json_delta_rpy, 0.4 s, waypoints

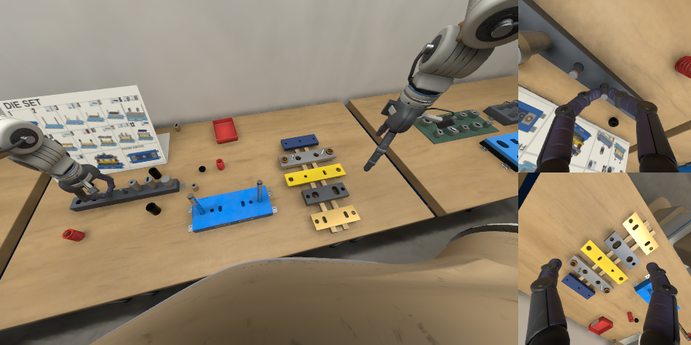R 329 -403 235, 0 0 -100, -70 71 0, 126, tips 0 -74 146, 0 74 147. L 477 445 55, 10 10 -99, -71 71 0, 7, tips 0 12 146, 0 -12 147. Base. Head -13 56. Camera 88 -16 599, 54 -13 -83, -23 -97 0

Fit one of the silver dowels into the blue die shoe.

{"right": {"position": {"x": 0.0, "y": 0.2, "z": 0.1}, "thumb": {"thumb_x": 0.0, "thumb_y": 0.1, "thumb_z": 0.0}, "index": {"index_x": 0.0, "index_y": -0.1, "index_z": 0.0}}, "left": {"position": {"x": -0.9, "y": -2.0, "z": 33.4}, "grip": 0.00, "thumb": {"thumb_x": 0.0, "thumb_y": -9.8, "thumb_z": -3.9}, "index": {"index_x": 0.0, "index_y": 14.8, "index_z": -6.0}}, "base": {"forward": 0.0, "left": -0.2, "turn_left": 0.0}}
